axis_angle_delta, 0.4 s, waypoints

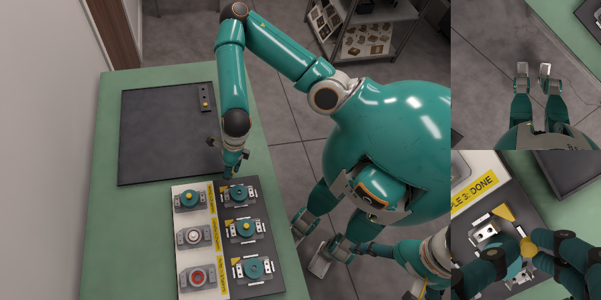R 301 -361 102, 5 0 -100, -94 -34 -5, 9, tips 0 -13 145, 12 12 146, -12 13 146. L 362 85 307, 0 0 -100, 0 -100 0, 126, tips 0 75 145, 12 -74 147, -12 -74 147. Base. Camera 646 -100 916, -41 -34 -85, -64 76 1

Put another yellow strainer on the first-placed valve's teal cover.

right position: 2.4 5.0 -1.1; rotation: 0.22 -0.98 0.01 1.0; gripper: 0.0; thumb: 0.0 0.2 -0.1; index: 0.0 -0.2 -0.1; middle: 0.0 -0.1 0.0
left position: 0.0 0.0 0.0
